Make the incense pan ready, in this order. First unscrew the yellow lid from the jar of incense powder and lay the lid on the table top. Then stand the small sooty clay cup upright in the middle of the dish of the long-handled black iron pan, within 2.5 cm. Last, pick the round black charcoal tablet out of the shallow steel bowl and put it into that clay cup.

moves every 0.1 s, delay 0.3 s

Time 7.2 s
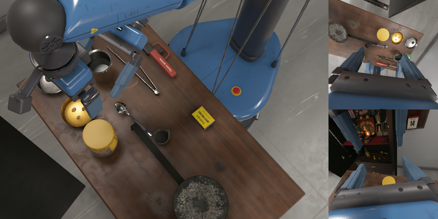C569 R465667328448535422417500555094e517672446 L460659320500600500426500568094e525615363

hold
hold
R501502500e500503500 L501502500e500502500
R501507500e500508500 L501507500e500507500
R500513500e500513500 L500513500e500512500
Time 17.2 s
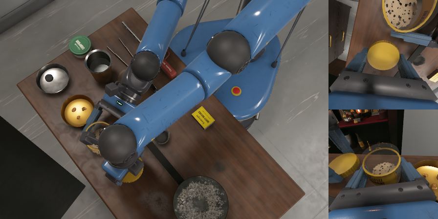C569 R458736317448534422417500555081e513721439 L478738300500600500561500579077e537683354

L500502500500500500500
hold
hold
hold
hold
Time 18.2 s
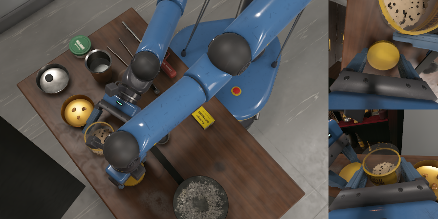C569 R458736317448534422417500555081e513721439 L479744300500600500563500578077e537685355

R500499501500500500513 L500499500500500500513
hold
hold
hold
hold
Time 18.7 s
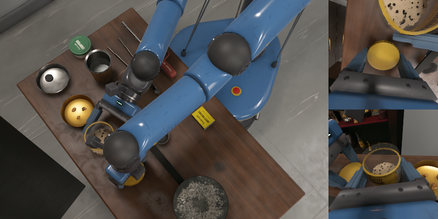C569 R458735317448534422417500555085e513721439 L478744300500600500563500578077e537684355

hold
R503496504 L500494501
R509489512 L500482501500498502500
R512482517 L501473502500494505500
R511479517 L503470504501489508500
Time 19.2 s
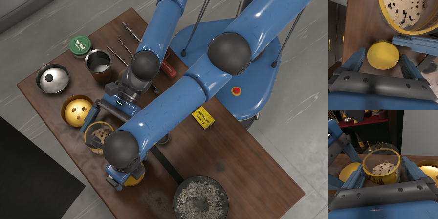C569 R458735318448534422417500555094e513722440 L479743300500600500563500578090e537685355

R508478517501501500500 L503471505501486510500
R505477519502502499500 L503473505501486510500
R501479523503503497500 L504477505502486510500
R497482527504504496500 L505481507502486511500
R495485535505505495500 L507486509502485511500
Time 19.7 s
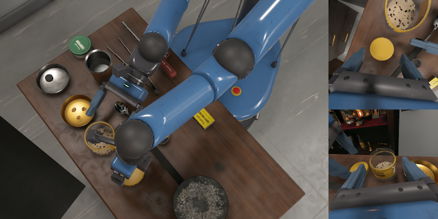C569 R464722329447536423418500557094e516727446 L480726302483599499543508590090e542694356

R494487545507507494500 L510490511502485510500
R493488552508508493500 L512495512501486510500
R492489554508508493500 L513499514501486511500
R492490554508508493500 L514503515501486511500
R492491555508508493500 L516505515501486511500
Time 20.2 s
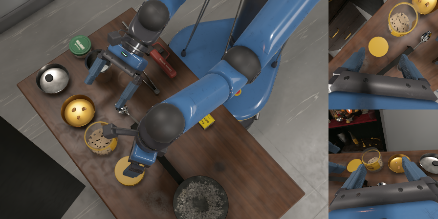C569 R461715349444549433424502565094e516731452 L484720307466594495517511598090e550708360

R492493555508508493500 L517507515502486510500
R493499556508508493500 L517507516502486510500
R494506549508508493500 L516506516501486511500
R495512537507506494500 L517506516501486511500
R496512523504504497500 L517507515502486510500
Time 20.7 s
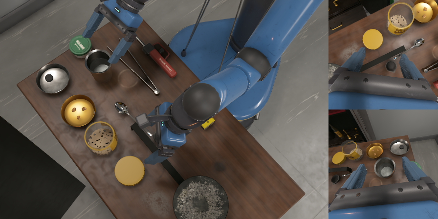C569 R458712382443566450435501576094e513733458 L494723316448584484484509598090e562724370

R498507510502502499500 L517507515502486510500
L516506514501488509500
L513505511500490507500
L509503507500494505500
hold
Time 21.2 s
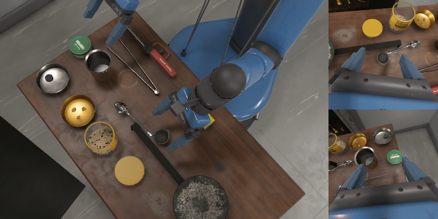C569 R457716390444571456438500579094e513735462 L502726324439575473461502592090e576736385

hold
L499500500501500500500
hold
hold
L499506499499500500466
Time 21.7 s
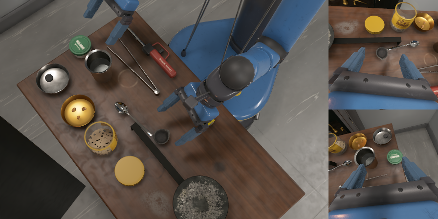C569 R456716390444571456438500579094e513735462 L504727326438572470456500590090e579738389

L496513498
L493519497
L491521496
L492519496
L493514496
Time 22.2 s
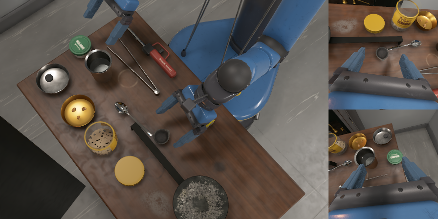C569 R457716390444571456438500579094e513735462 L502732325438572469456500590090e580739391

L493510497
L493508497
L496505498
hold
hold
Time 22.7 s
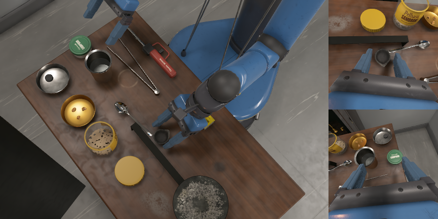C569 R457716390444571456438500579094e513735462 L498740323438572469456500590056e580739392

hold
L500500500501500500479
hold
hold
hold
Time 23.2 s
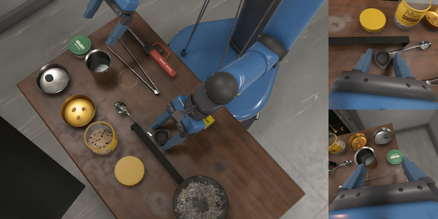C569 R457716390444571456438500579094e513735462 L498740322438572470456500590056e580739391

hold
hold
L504494501
L509485502499499500493
L512480499499498500500
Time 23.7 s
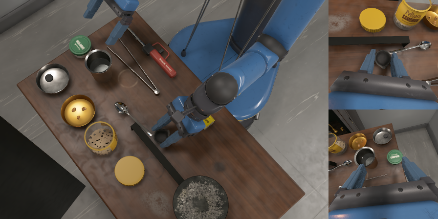C569 R456716390444571456438500579094e513735462 L498740322438572470456500590041e580739391

L511480493500498500504
L511480483501497500500
L514480472500495500500
L517482463500494500500
L519482458500493500500
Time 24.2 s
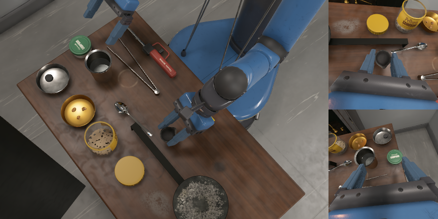C569 R457716390444571456438500579094e513735462 L504730317439572467452500588041e579738387

L520483456500492500500
L521484455500492499500
L521487455500493499500
L521491454499492500500
L519499459499492500500
